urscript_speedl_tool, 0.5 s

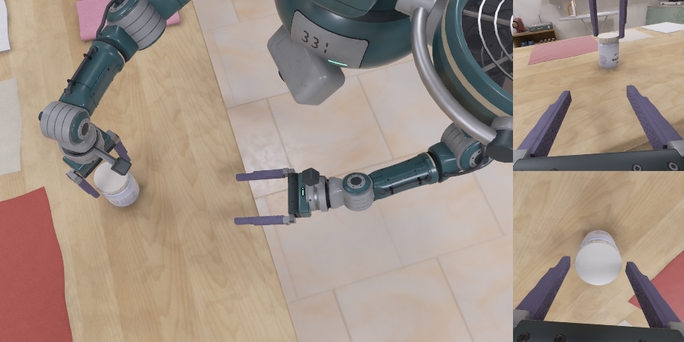R -286 860 318, 0 100 0, -59 0 -81, 80. L -22 882 276, -97 26 2, 2 0 100, 80. Camera 968, 1 93 36, 100 -1 0

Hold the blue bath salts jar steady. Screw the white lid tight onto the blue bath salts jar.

speedl(in_tool([0.004, -0.037, -0.137, 0.00, 0.00, 0.00]), a=5) # right
rq_move(0) # right
speedl(in_tool([0.000, 0.000, 0.000, 0.00, 0.00, 0.00]), a=5) # left
rq_move(0) # left
